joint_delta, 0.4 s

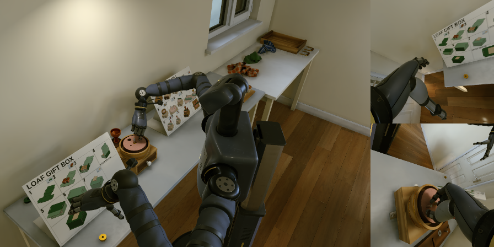R joints 75 80 -85 102 127 -68 -97, 436 -329 945, 20 10 -98, -24 97 6, 9, tips 15 29 124, 16 64 125, 6 43 69, -10 41 62, -21 40 56. L joints 99 76 -72 126 83 -81 41, 455 284 1138, 0 0 -100, -98 18 0, 96, tips 15 28 114, 21 -121 114, 4 -122 115, -13 -122 112, -29 -118 91. Torso joints 702. Base. Camera 207 842 1954, 0 -79 -61, -100 -5 7

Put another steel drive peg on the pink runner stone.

R507502507503501490510499t500499500i500501500m500500504r500500503l500500503 Lt500500500i500500500m500500500r500500500l500500501 B500500500
